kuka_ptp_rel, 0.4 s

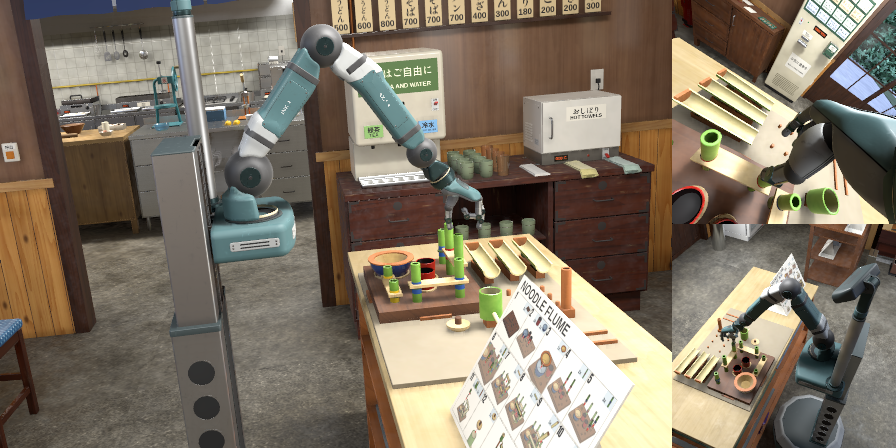R joints -4 30 117 -2 16, 597 66 207, -2 16 -99, 99 -14 -4, 39, tips 16 9 125, 16 83 125, 6 44 74. Torso joints 751. Base. Camera 108 -1681 736, 8 96 -27, 99 -11 -8

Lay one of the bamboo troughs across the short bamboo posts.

PTP_REL {A1 -6.62, A2 10.86, A3 -13.13, A4 2.68, A5 5.83}
GRIP(37.3)
SET_thumb({thumb_x 0.0, thumb_y 0.9, thumb_z 0.0})
SET_index({index_x 0.0, index_y -0.1, index_z 0.0})
SET_middle({middle_x 0.0, middle_y 0.0, middle_z 1.5})
